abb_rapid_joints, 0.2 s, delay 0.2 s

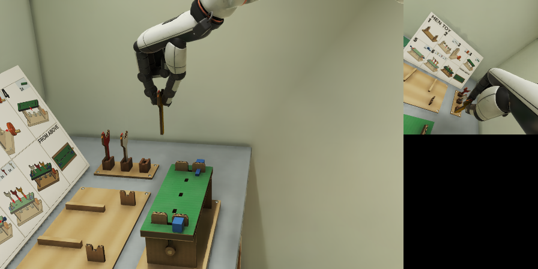R joints 18 -3 96 -8 48 -29, 637 -163 236, 12 -14 -98, 99 -10 14, 0, tips 16 58 177, 24 79 178, 9 64 89, -14 61 80, -31 59 72. Torso joints 316. Base. Camera 301 630 534, 27 -87 -41, -96 -29 -1
MoveAbsJ [18.1,-2.9,96.2,-8.3,48.3,-29.1], vmax, fine, tool0;
g_MoveTo 0.0;
Set_thumb [16.2,57.7,176.7];
Set_index [23.5,78.7,178.4];
Set_middle [9.2,63.8,89.2];
Set_ring [-14.3,60.8,79.6];
Set_little [-31.3,59.4,72.3];
Set_torso [316.5];
Set_base [0.0,0.0,0.0];

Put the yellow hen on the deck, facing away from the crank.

MoveAbsJ [13.6,-11.3,104.3,-13.2,49.2,-22.7], vmax, fine, tool0;
Set_thumb [19.2,67.6,173.9];
Set_index [24.7,69.1,175.3];
Set_middle [9.5,63.7,89.7];
Set_ring [-14.8,60.8,79.9];
Set_little [-30.7,59.3,72.3];
